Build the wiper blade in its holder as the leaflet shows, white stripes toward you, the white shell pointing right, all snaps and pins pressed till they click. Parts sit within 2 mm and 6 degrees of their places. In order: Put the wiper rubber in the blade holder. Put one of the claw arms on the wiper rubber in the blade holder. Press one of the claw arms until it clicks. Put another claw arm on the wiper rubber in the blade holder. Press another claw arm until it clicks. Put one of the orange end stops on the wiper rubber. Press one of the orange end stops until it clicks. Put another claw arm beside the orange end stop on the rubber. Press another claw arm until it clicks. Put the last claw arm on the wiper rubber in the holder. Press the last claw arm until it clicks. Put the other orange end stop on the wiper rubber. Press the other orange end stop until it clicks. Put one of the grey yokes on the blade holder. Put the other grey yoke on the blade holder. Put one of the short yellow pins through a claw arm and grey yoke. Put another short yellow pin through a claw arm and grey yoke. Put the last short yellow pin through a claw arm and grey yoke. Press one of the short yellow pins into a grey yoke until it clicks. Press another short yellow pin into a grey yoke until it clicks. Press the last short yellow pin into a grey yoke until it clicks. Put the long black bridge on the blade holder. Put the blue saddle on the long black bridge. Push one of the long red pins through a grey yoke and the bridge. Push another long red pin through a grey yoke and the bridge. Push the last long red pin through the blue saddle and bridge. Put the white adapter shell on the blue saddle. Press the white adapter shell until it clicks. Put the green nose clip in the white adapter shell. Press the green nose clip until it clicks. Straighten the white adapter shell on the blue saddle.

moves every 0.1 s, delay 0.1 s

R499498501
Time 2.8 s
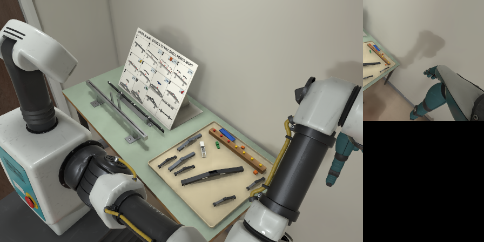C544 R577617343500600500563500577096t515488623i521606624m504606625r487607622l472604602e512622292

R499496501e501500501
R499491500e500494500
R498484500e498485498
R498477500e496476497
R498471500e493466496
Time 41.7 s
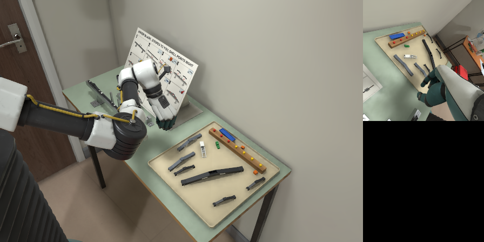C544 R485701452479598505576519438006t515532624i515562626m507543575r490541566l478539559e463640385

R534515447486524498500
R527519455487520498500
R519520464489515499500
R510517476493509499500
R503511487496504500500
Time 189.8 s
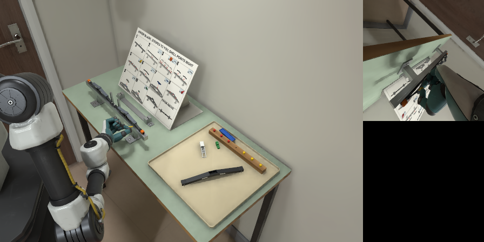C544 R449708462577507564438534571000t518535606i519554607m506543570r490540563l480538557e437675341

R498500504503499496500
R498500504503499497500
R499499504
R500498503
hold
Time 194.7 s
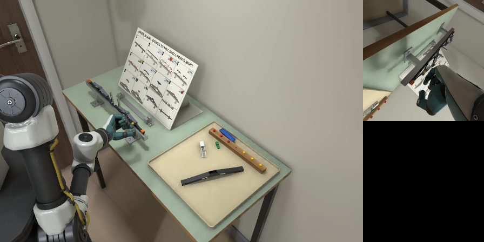C544 R458701452593520532464521591007t518531606i518563607m506543574r490540566l479539560e428676338

R546491490514533511500
R548493492515532511500
R552494493516531511500
R554494493517530510500
R556495494519529510500
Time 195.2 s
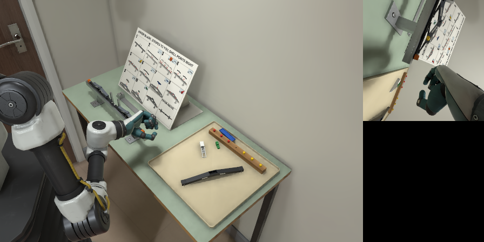C544 R481699445592537488515495599006t518532606i518563607m506543574r490541566l479539560e441677349

R557497495520529511500
R559497496521528512500
R559498496521527513500
R560500496521526513500
R561501497522526514500
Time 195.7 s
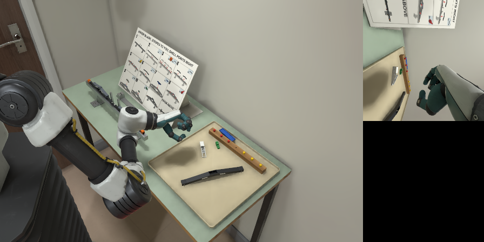C544 R508699441571562466560473575006t518532606i518563607m506543574r490541566l479539560e466666360

R561503498523525515500
R560504499523524516500
R558506499523522517500
R555507500523522517500
R552510501522521518500
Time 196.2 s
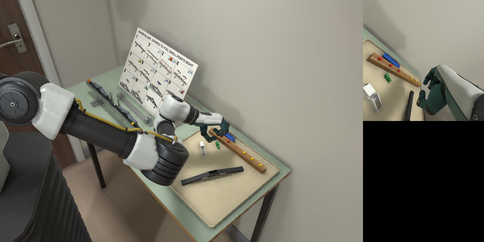C544 R537704440537589472590473534006t518532606i518563607m506543574r490541566l479539560e489641368

R547512502520520517500
R540514503518517516500
R530516502515514513500
R518513501510509509500
R507509500505505505500
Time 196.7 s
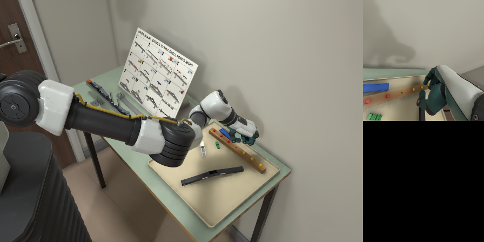C544 R558711441504600496600495497006t518532606i518563607m506543574r490541566l479539560e491638376

R501504500
hold
hold
hold
hold
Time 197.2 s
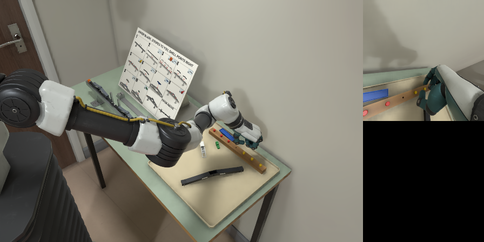C544 R560714442500600500600500493006t518532606i518563607m506543574r490541566l479539560e489641379

hold
R498497499
R497497498
hold
R498497499
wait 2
R499502499t500499500i500501500
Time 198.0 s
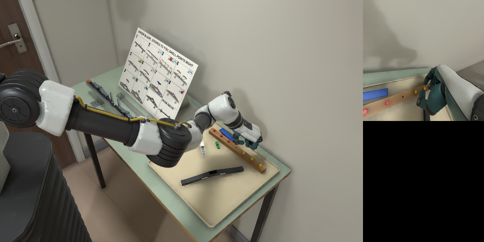C544 R560714442500600500600500493006t518532606i518563607m506543574r490541566l479539560e489641378

R499507498500501500500
R498515497
R498519498
R497520498
R498517499
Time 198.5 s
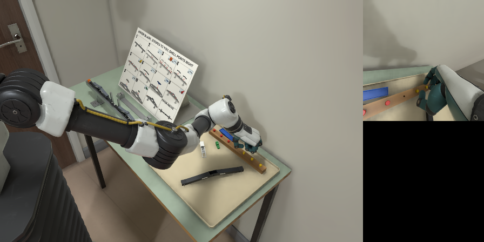C544 R560720441500600500600500492008t518531606i518564608m506543574r490541566l479539560e486646381

R498511499500501499500
R498507500
hold
hold
hold
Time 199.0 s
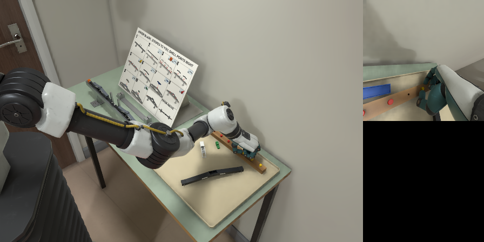C544 R560726441500600500600500491008t518531606i518564608m506543574r490541566l479539560e482651385

hold
R498498499
Rt500505500i500495500
R499499499500499500500
hold
Rt500501500i501495500
Rt500496500
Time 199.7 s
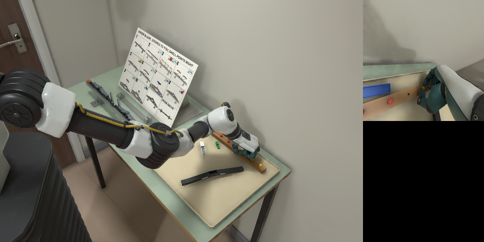C544 R560726441500600500600500492001t518535606i518559608m506543574r490541566l479539560e482651385

Rt500496500i501495500
Ri500495500
Rt499500500i499500500
Rt500503499i500499499m500500499r500500499l500500499
Rt501505499i501498498m500500498r500500498l501499500
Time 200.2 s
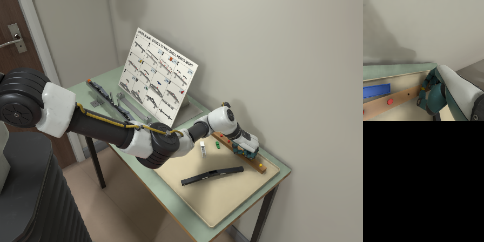C544 R560726441500600500600500492002t517532606i519554608m506543574r490541566l479539560e481651385

Rl501499500
Rt500502499l501499500
Rl501499500
hold
Rl501499500
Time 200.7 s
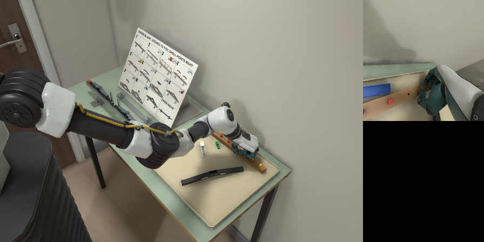C544 R560726441500600500600500492000t518534606i519554608m506543572r490540564l480538559e482651385

hold
hold
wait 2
R498496500
R498494500
R498489499
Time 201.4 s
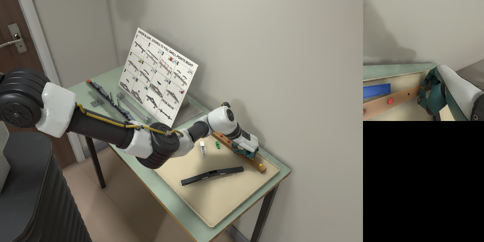C544 R560726441500600500600500492000t518535606i519554608m506543572r490540564l480537559e482651385

R498484499499499500500
R497477500497496498500
R495475502495492496500
R490476505491485493500
R485479508487478490500
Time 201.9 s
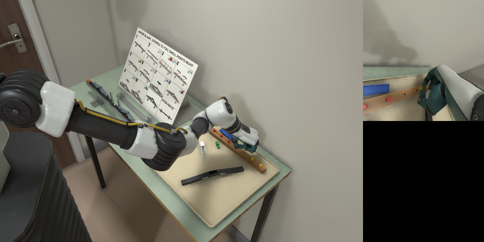C544 R559718441504600496600496499000t518535606i519554608m506543572r490540564l480537559e486646380

R479482510484474488500
R476484511483473488500
R472486513483472488500
R471486513483472488500
R469487513483472487500
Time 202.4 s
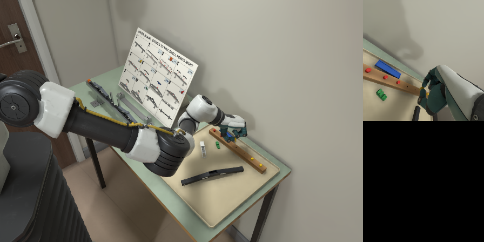C544 R549710446530593477588483545000t518535606i519554608m506543572r490540564l480537559e488643373

R467487513483472487500
R466487513483473488500
R465485513483472488500
R464485512483473487500
R463485512484472487500
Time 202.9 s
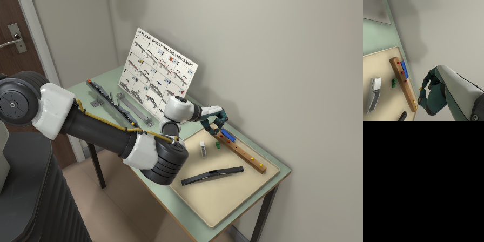C544 R535703452561575474553487584000t518535606i519554608m506543572r490540564l480537559e487645368

R464486511484474488500
R468486509485475489500
R475489507489482492500
R484492504493488495500
R491495502
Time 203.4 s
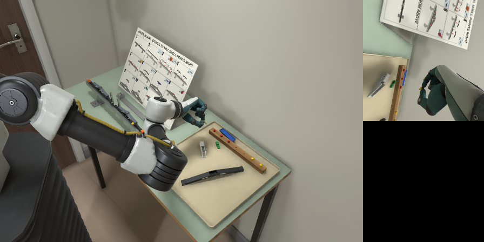C544 R521697457581557486516502599000t518535606i519554608m506543572r490540564l480537559e487645364

R496497501
R499498501500500500500
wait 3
R499499501
hold
R499499501
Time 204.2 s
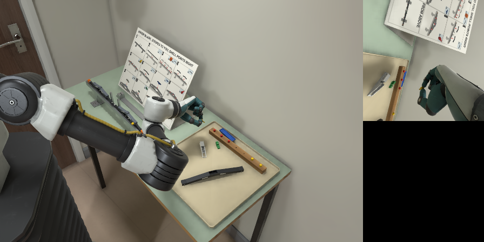C544 R520696457582556487513503599000t518535606i519554608m506543572r490540564l480537559e487644363

R499499501
hold
hold
hold
B499501504
B495504515
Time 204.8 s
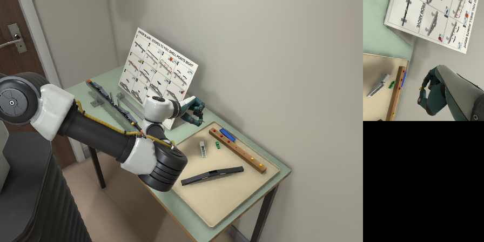C544 R520696458582556487513503599000t518535606i519554608m506543572r490540564l480537559e487645364

B490508531
B486512546
B482515559
B479517567
B478518571
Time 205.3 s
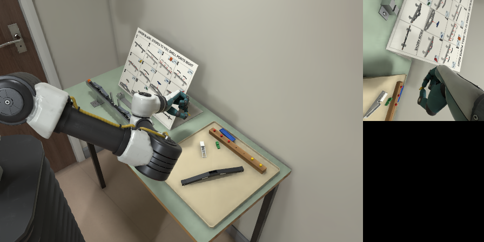C544 R503696470583556498500503600000t518535606i519554608m506543572r490540564l480537559e482645372

B478517570
B480516565
B483514555
B487510541
B492506526
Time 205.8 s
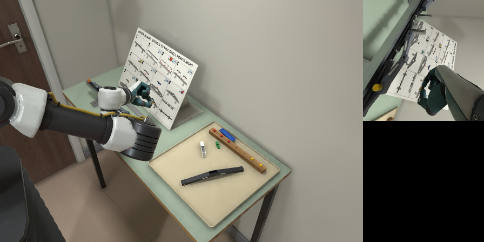C544 R468696485581556518477503597000t518535606i519554608m506543572r490540564l480537559e470645386

hold
hold
hold
hold
hold
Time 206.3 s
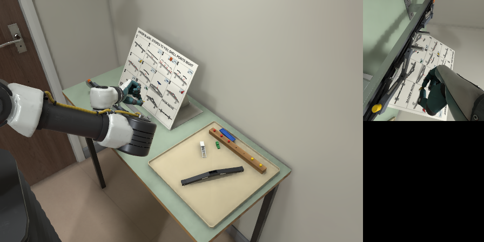C544 R461697488580556521472503596000t518535606i519554608m506543572r490540564l480537559e468645389

R494496497500498497500
R489496495500495494500
R476496490500489489500
R465497485500485485500
R454501481500483482500
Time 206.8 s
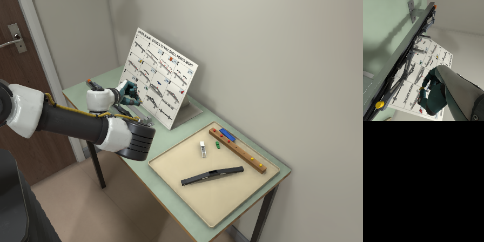C544 R457695486582550527466506594000t518535606i519554608m506543572r490540564l480537559e466648386

R451507482501482480500
R449516485500481478500
R454525490499481477500
R466529499499482478500
R480529507499484481500
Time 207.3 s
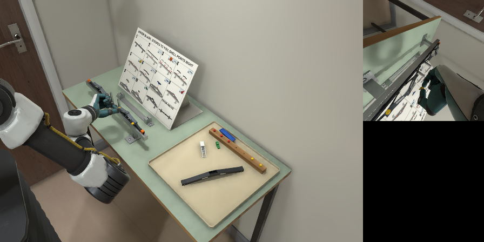C544 R435699480583522551444521580000t518535606i519554608m506543572r490540564l480537559e446670369

R494520510499489487500
R502511509499494493500
R504503505
hold
hold
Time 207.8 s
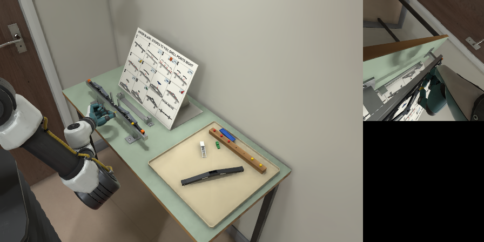C544 R431708483576506564438534571000t518535606i519554608m506543572r490540564l480537559e442673369

hold
hold
R499499501
hold
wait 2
R501498502499502501500
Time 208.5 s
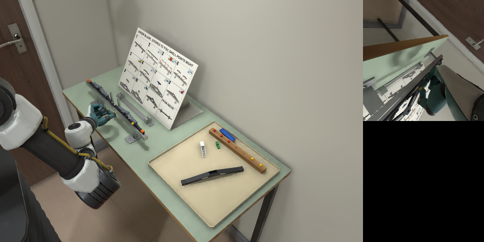C544 R431708483576507564438534570000t518535606i519554608m506543572r490540564l480537559e442673369

R502498505499504501500
R502497506
R501498505
hold
hold
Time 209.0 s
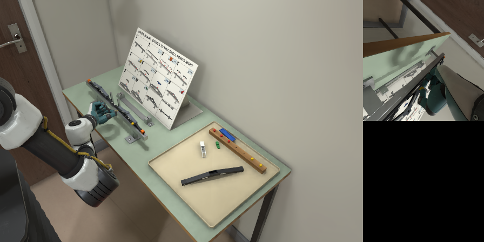C544 R432707485579508561440534572000t518535606i519554608m506543572r490540564l480537559e441673371

hold
R499498501500501499500
R500497503
hold
R500498503
hold
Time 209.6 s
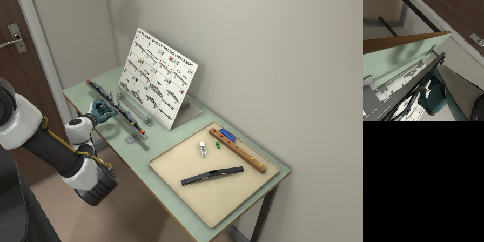C544 R432707486579507561441535573000t518535606i519554608m506543572r490540564l480537559e441673372

R500498502
R501499503
R502499504
R503499504
R503499503
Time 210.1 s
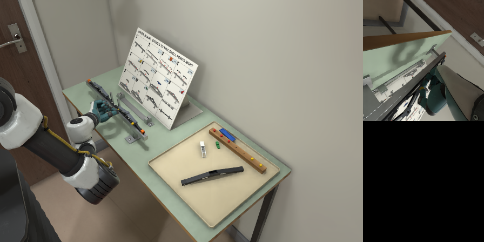C544 R433707487579507561441535573000t518535606i519554608m506543572r490540564l480537559e441673373

hold
hold
R499498500l500499500
hold
hold
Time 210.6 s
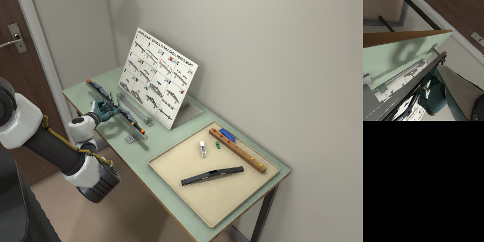C544 R434707488579508561441535573000t518535606i520554607m506543572r490540564l480536559e442673373

R499499501i500499500
R500499501t500500499i500499500l500501500
R500499501t500498500i500502500
Rt500495501i500505500
R497499498t500494502
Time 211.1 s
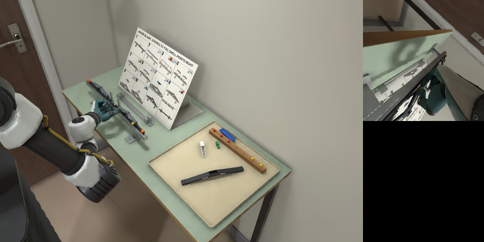C544 R434707488579507561441535573001t518533606i519555607m506543572r490540564l479537559e442673374

R493498494500501500500t500498500i499506500m500500501r500500501
R489494489500504504500t500501499l500501500
R488489485501507509500t500502499i499503500m500500502r500500501
R495482485503513516500t500501500r500500501l500501500
R507477487503518521500l500501500
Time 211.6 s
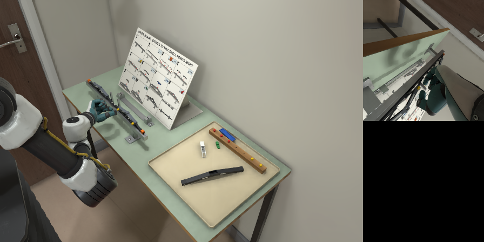C544 R432706485581512557442531576007t518531606i518562607m506543573r490541565l479538559e439674371

R520475494504521524500
R529478499503521524500
R536483503504522525500
R539487505504522525500
R538494507504523525500
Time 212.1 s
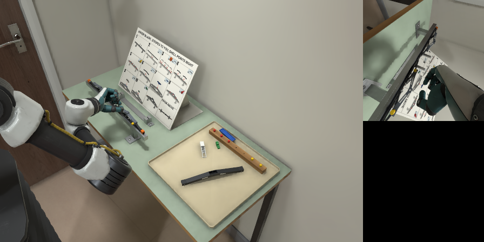C544 R444697481584546528466505594007t518531606i518562607m506543574r490541566l479538559e450667376

R538499508504523525500
R536507509505523524500
R534512509505522524500
R530518509505522524500
R526519508505520522500
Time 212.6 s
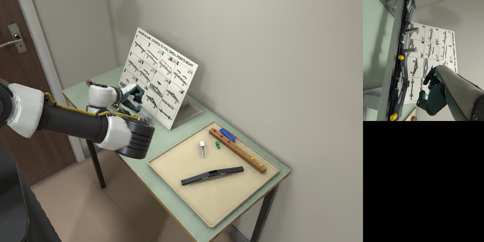C544 R461701484564576505504491600007t518531606i518562607m506543574r490541566l479538559e466647388

R519517506504516517500
R511511504503510511500
R504504502502505506500
hold
hold
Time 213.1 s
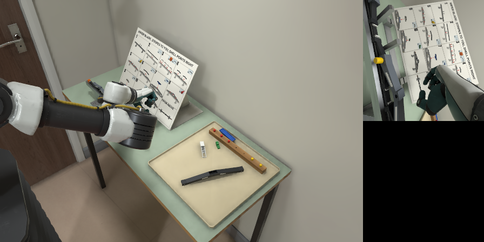C544 R468709486546589498526489596007t518531606i518562607m506543574r490541566l479538559e468643392

R499499500
hold
hold
B499498496
B497493485
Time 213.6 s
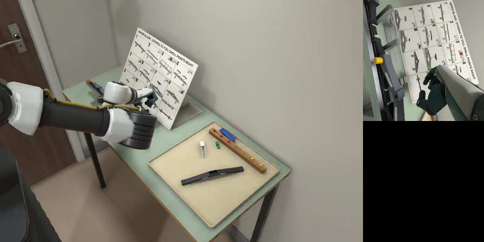C544 R468709486546589498526489596007t518531606i518562607m506543574r490541566l479538559e468643392

B494485469
B491478454
B488473442
B486470434
B485468430
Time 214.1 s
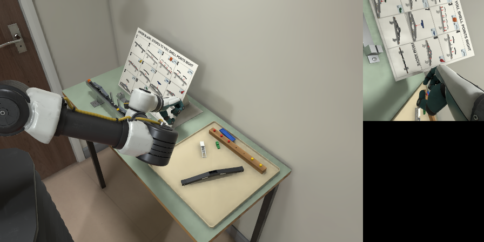C544 R500709470545589490540489591007t518531606i518562607m506543574r490541566l479538559e483643379

B485468430
B486470435
B489475447
B491481459
B495489475
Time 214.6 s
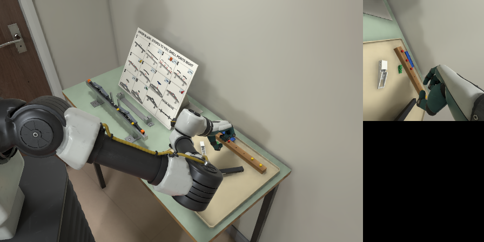C544 R541709435542589481560489579007t518531606i518562607m506543574r490541566l479538559e505642350

hold
hold
hold
hold
hold
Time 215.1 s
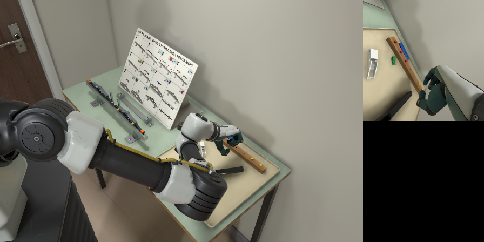C544 R544708431542589480562489578007t518531606i518562607m506543574r490541566l479538559e508643344

hold
hold
hold
hold
hold
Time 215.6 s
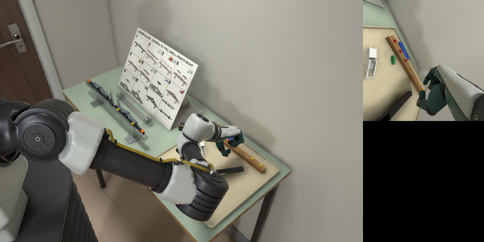C544 R545709430541589480562489578007t518531606i518562607m506543574r490541566l479538559e508643344

hold
R503499500502504502500
R508499501504508504500
R517499502507515508500
R525500504509521512500
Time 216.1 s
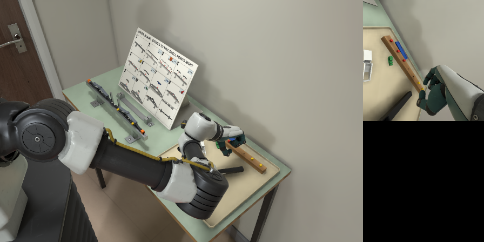C544 R547709431537591480567489573007t518531606i518562607m506543574r490541566l479538559e508642345

R533502504512526514500
R536503504514528514500
R534505503515527513500
R529506503515525512500
R520507502511518509500
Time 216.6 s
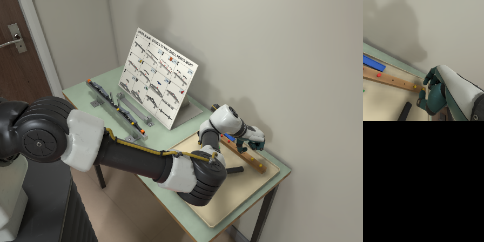C544 R562712433508599491593496536007t518531606i518562607m506543574r490541566l479538559e508642353

R511505501507512505500
hold
R500499500
hold
R499498499500500500500
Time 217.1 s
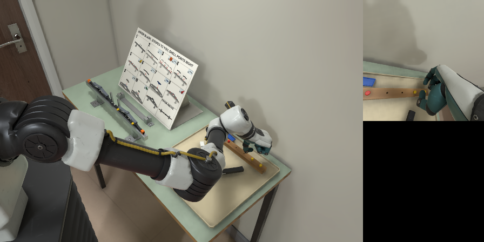C544 R566714434500600499598500521007t518531606i518562607m506543574r490541566l479538559e506645357

hold
hold
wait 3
R499497499
hold
hold
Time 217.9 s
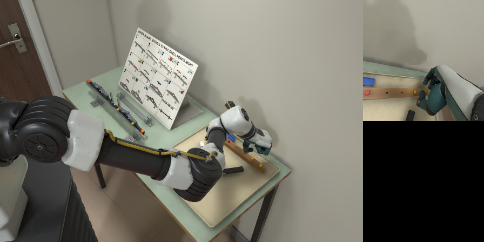C544 R567714434500600499598500521007t518531606i518562607m506543574r490541566l479538559e506645357

hold
R499502499t500499500i499501500
R499507499
R499515499501500499500
R498520499
R498522499
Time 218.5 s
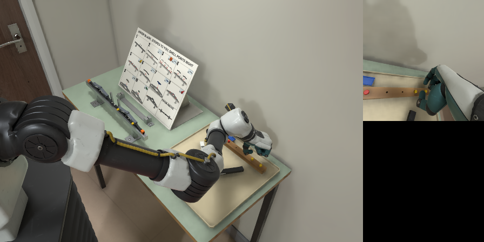C544 R567717433500600500598500521008t518530606i518563608m506543574r490541566l479538559e505648358

R498518500
R498512500
R498507499
R499503499
R499500499
